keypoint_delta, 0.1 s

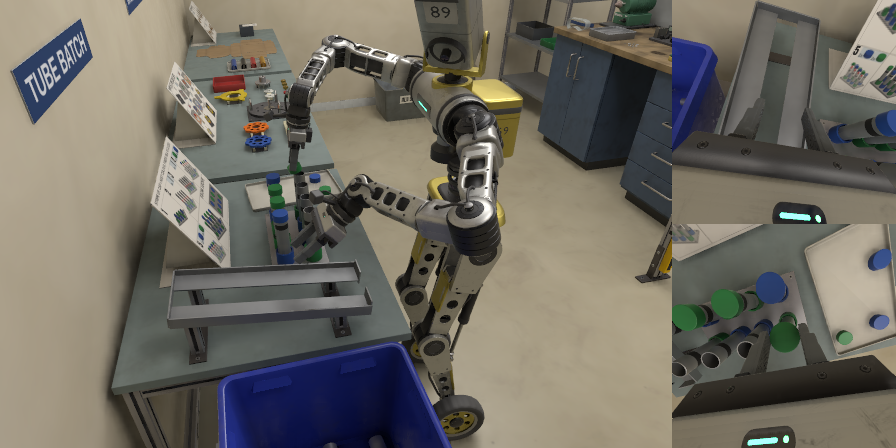R -156 636 1291, -20 98 -2, -12 0 99, 40. L -115 665 892, -75 65 -15, -19 0 98, 53. Base. Camera 1665, -2 55 83, 100 4 0

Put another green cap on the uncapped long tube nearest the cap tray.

R503506501494500539503500460 B500500500
